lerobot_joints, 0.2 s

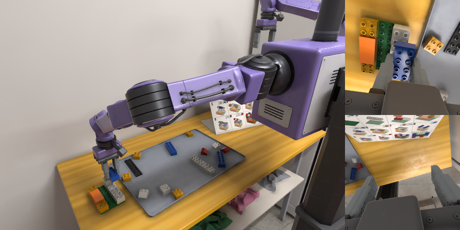R joints 127 53 75 93 65 131 172, 495 -277 475, 0 0 -100, 0 -100 0, 94. L joints 101 94 50 87 -70 -71 24, 367 598 90, 1 0 -100, 19 -98 0, 31. Torso joints 843. Base. Camera -330 700 640, 80 -42 -43, -47 -88 -2
{"right_j1.pos": 127.0, "right_j2.pos": 53.5, "right_j3.pos": 75.3, "right_j4.pos": 93.2, "right_j5.pos": 64.6, "right_j6.pos": 131.4, "right_j7.pos": 171.8, "right_grip.pos": 100, "left_j1.pos": 100.8, "left_j2.pos": 93.6, "left_j3.pos": 50.2, "left_j4.pos": 87.3, "left_j5.pos": -69.5, "left_j6.pos": -71.3, "left_j7.pos": 24.3, "left_grip.pos": 32, "t1.pos": 842.8, "forward.pos": 0.0, "left.pos": 0.0, "turn_left.pos": 0.0}

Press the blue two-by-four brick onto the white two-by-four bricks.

{"right_j1.pos": 126.9, "right_j2.pos": 53.4, "right_j3.pos": 75.3, "right_j4.pos": 93.0, "right_j5.pos": 64.6, "right_j6.pos": 131.4, "right_j7.pos": 171.7, "right_grip.pos": 100, "left_j1.pos": 100.1, "left_j2.pos": 95.5, "left_j3.pos": 49.0, "left_j4.pos": 87.4, "left_j5.pos": -70.5, "left_j6.pos": -69.5, "left_j7.pos": 21.7, "left_grip.pos": 22, "t1.pos": 842.8, "forward.pos": 0.0, "left.pos": 0.0, "turn_left.pos": 0.0}
